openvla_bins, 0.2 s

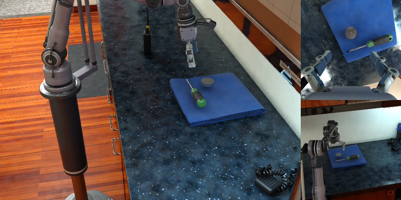R 163 -153 1358, 22 82 53, -17 57 -80, 106. Camera 798, -2 -82 -57

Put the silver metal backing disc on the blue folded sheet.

done
